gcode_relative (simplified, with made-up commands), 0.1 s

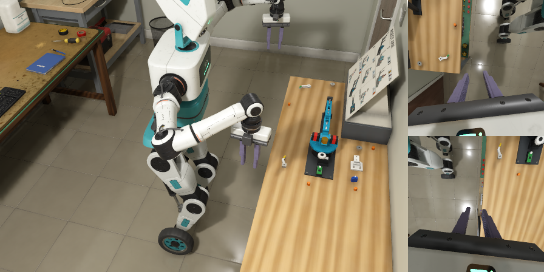R 399 -421 1063, 0 0 -100, 98 -17 0, 35. L 403 418 1064, 0 0 -100, -98 -17 0, 44. Base. Camera 509 -1442 2110, -19 72 -67, 97 22 -4

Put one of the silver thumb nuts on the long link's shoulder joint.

T1 G91 G1 X-0.3 Y0.0 Z0.0
M100 (base) -0.1 0.0 -3.3
